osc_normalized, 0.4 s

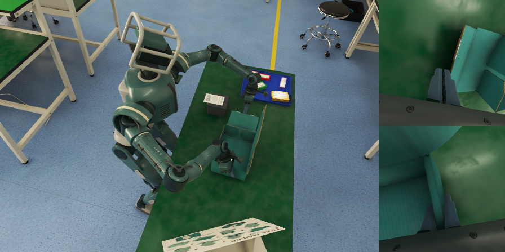R 510 -109 33, 45 1 -89, 2 -100 0, 9. L 469 311 52, 1 -37 -93, 3 -93 37, 2. Base. Camera 528 -868 1215, -21 62 -76, 93 35 3

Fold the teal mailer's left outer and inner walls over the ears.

[0.000, 0.000, 0.000, 0.000, 0.000, 0.000, 0.92, 0.006, -0.170, -0.098, 0.273, 0.009, 0.002, 0.87, 0.000, 0.000, 0.000]
